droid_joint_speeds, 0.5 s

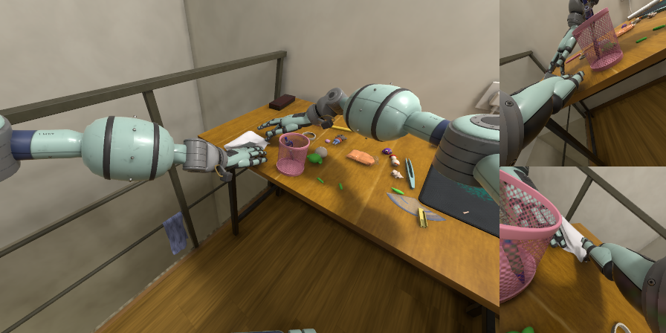R joints 91 29 -100 52 -46 49 125, 724 -150 739, 9 16 -98, 48 86 18, 13, tips 55 104 74, 23 110 123, 4 153 102, -18 145 97. L joints 97 28 -114 99 44 -27 68, 599 -14 700, 15 -23 -96, -76 60 -26, 31, tips 55 -104 74, 27 -143 97, 5 -156 99, -18 -147 95. Torso joints 162. Camera 131 -4 1120, 78 -3 -63, -4 -100 0

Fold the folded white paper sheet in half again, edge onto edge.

[0.00, -0.01, 0.00, -0.01, 0.00, -0.01, 0.01, 0.91, 0.000, 0.000, 0.000, -0.014, -0.015, 0.006, 0.000, 0.000, 0.000, 0.000, 0.000, 0.000, 0.00, 0.00, 0.00, 0.00, 0.00, 0.00, 0.00, 0.69, 0.000, 0.000, 0.000, 0.000, 0.000, 0.000, 0.000, 0.000, 0.000, 0.000, 0.000, 0.000, 0.000]
